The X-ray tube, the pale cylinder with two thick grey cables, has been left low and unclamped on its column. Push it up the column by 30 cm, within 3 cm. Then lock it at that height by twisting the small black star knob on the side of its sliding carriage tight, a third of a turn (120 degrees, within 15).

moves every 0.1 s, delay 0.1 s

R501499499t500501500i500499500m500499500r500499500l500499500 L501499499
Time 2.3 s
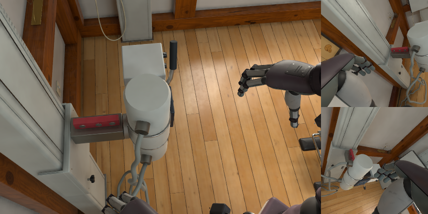C563 R559658331500600499422501562114t515476637i521609641m504609641r487610636l472611618e626683308 L492666268500600500578500438114t515524637i521391641m504391640r487390636l472389618e547684208

R501507501500499498500t500503501i500498500r500498500l500498501
R500519504500499494500t500509503i500495501m500497500r500494500l500496502
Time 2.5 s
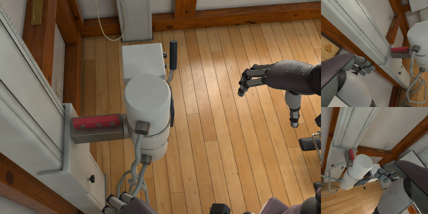C563 R559658331501600499421501562114t515477638i521608641m504609641r487609636l472610619e626683309 L492666268500600500578500438114t515524637i521391641m504391640r487390636l472389618e547684209

R499535508499498489500t500504502i500495500m500495500
R497548512498497486500i500496500m500495500r500495500l501497502
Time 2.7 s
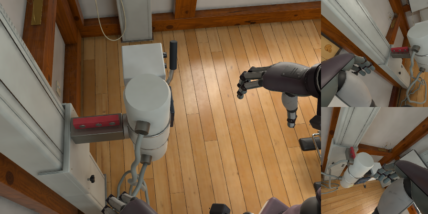C563 R559662332505600499421504561111t515481639i521606641m504607640r487606636l472608620e628684309 L492666268500600500578499438114t515524637i521391641m504391640r487390636l472389618e547684209

R495558514497495484500t500503500i500497499m500495500r500495500l501495501
R494563516496495483500t500504500i500495500m500494500r500495500l500494500
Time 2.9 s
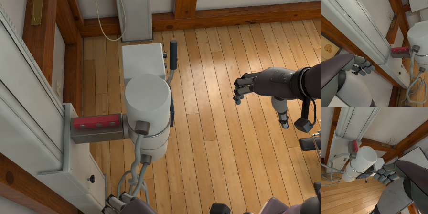C563 R559671334514599498421512560107t515481639i521603641m504604640r488603636l472607620e631684310 L492666268500600500578499438114t515524637i521391641m504391640r487390636l472389618e547684209

R494565516495495484500r500495500l500497499
R494566514494495485500t500503500i500494500m500494500r500495500l500499498
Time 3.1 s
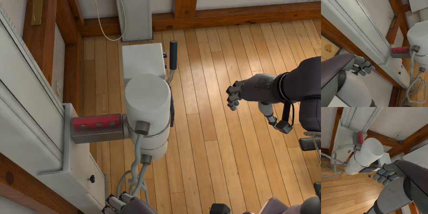C563 R558682337525597496421522557101t515484639i521600641m504600640r488600636l473600623e634684312 L492666268500600500578499438114t515524637i521391641m504391640r487390636l472389618e547684209

R495565513493495487500t500508500i500490500m500495500r500495500l500495499
R496565514493494489500t500504500i500495500m500494500r500494500
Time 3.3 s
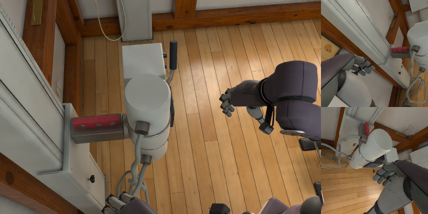C563 R557694339534594494421532553095t515487641i521596641m504597640r488596636l473601621e635685312 L492666268500600500578499438114t515524637i521391641m504391640r487390636l472389618e547684209

R496564515493495490500t500496499m500498500r500493500l500492500
R496563514493495492500t500508501i500493500m500494500r500492500l500493500
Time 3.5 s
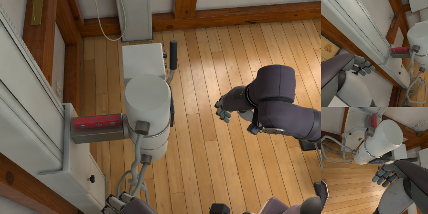C563 R557705342541591491422540548087t515490640i521592641m504593640r488593636l473595621e636685313 L492666268500600500578499438114t515524637i521391641m504391640r487390636l472389618e547684209

R496563515493496493500t500505499i500494500m500494500r500495500l500495500
R497564515494496494500t500509499i500488500m500488500r500494500l500495500
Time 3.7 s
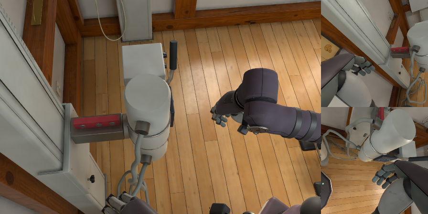C563 R556717344546588488423546544082t515493641i521588641m504591640r488588636l473590621e636685314 L492666268500600500578499438114t515524637i521391641m504391640r487390636l472389618e547684209

R497565515495496496500t500507499i500489500m500488500r500490500l500490500
R497565514495496497500t500511500i500494500m500488500r500494500l500489500
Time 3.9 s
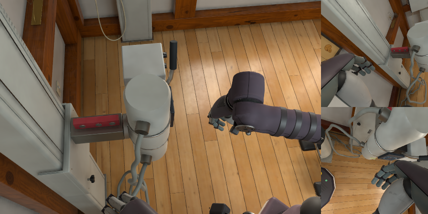C563 R555731348550585485424552540068t515498640i521580641m504582641r488582636l473585621e634686316 L492666268500600500578499438114t515524637i521391641m504391640r487390636l472389618e547684209

R497564513495496499500t500511500i500495500m500494500r500490500l500489500
R497564511496496500500t500509500i500493500m500494500r500494500l500495500
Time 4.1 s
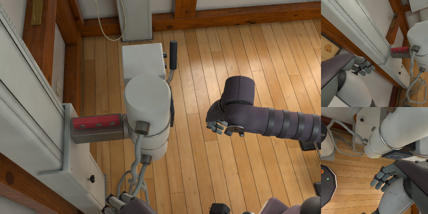C563 R555740350552584484424554537058t515504640i521578641m504576641r488579636l473579621e634686317 L492666268500600500578499438114t515524637i521391641m504391640r487390636l472389618e547684209

R498564510497496501500t500507500i500490500m500495500r500490500l500495500
R498565510498497502500t500507500i500494500m500494500l500495500
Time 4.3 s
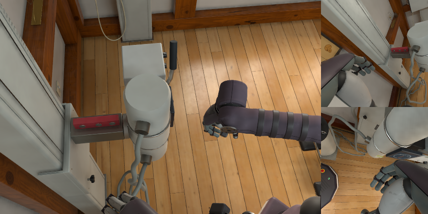C563 R554751352553583483423555533049t515509640i521573641m504574641r488574636l473575621e632686318 L492666268500600500578499438114t515524637i521391641m504391640r487390636l472389618e547684209

R497565511498497503500t500507500i500494500m500495500r500495500
R496564511498497504500t500507500i500493500m500494500r500494500l500494500
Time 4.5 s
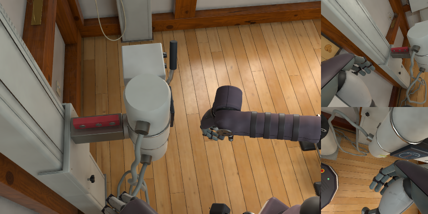C563 R554763354552584483422555531041t515514640i521568641m504570641r488569636l473572621e630687320 L492666268500600500578500438114t515524637i521391641m504391640r487390636l472389618e547684209

R496564511499496506500t500507500i500494500m500489500l500495500
R497563510499496507500t500510500i500493500m500494500r500494500l500494500
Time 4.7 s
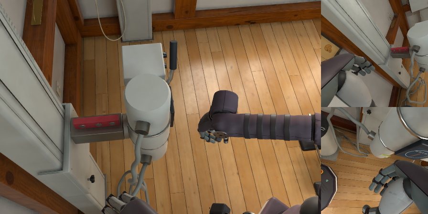C563 R552778356550585483420553528030t515519640i521563641m504564641r488564636l473568621e626688323 L492666268500600500578499438114t515524637i521391641m504391640r487390636l472389618e547684209

R497563510500496508500t500511500i500494500m500489500r500490500l500489500
R495563511500497508500t500504500i500494500m500495500r500495500l500495500
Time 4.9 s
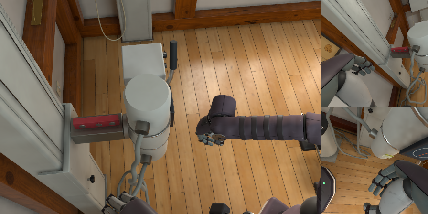C563 R552786358548586483418551526022t515524640i521560641m504560641r488562636l473565621e625689324 L492666268500600500578499438114t515524637i521391641m504391640r487390636l472389618e547684209

R493563511500497509500t500504500i500494500m500495500r500495500l500494500
R492564511501497510500t500505500i500494500m500495500r500495500l500494500
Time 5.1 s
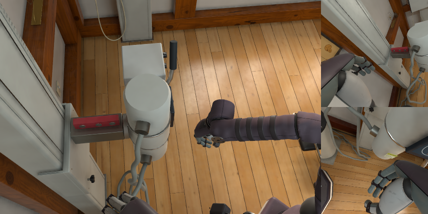C563 R550798360544588484415547524014t515527640i521556641m504555641r488557636l473560621e622690327 L492665268500600500578500438114t515524637i521391641m504391640r487390636l472389618e547684209

R491564509501497512500i500494500m500495500l500494500
R490564507502497513500t500505500i500494500m500494500r500495500l500494500
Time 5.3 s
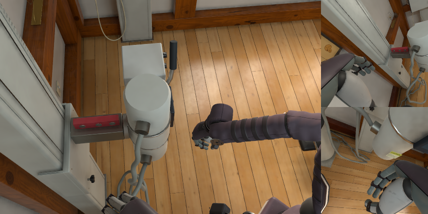C563 R549809362540591485412542523007t515530640i521552641m504553641r488554636l473556621e618693331 L492666268500600500578500438114t515524637i521391641m504391640r487390636l472389618e547684208

R489563507502497514500t500505500i500494500m500494500r500495500l500494500
R489563507502497514500t499505500r500495500
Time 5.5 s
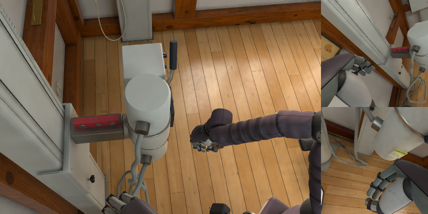C563 R546821363533593486409535521001t516533640i521549641m504549641r488551636l473553621e613696335 L492666268500600500578500438114t515524637i521391641m504391640r487390636l472389618e547684208

R487562508502497515500t500506498i500496498m500498499r500496500
R485561508503497516500t501517494i499490495m500495497
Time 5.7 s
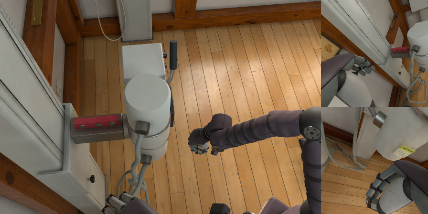C563 R544832365526596488406528520000t515535640i521547642m504546641r488548636l473549621e608700339 L492666268500600500578500438114t515524637i521391641m504391640r487390636l472389618e547684208

R482561507504498518500t503526489i498486492m500493496
R481561507504498519500t504534484i497481490m501490495
